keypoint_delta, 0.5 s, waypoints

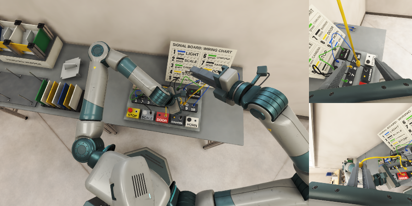R 148 549 325, -55 50 67, 46 85 -27, 13. L 165 904 325, 55 82 14, 24 0 -97, 100. Base. Camera 1157, 0 94 35, 100 0 0

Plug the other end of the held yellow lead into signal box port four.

R501499500505511498494489504 L500499500501500496499500505 B500500500
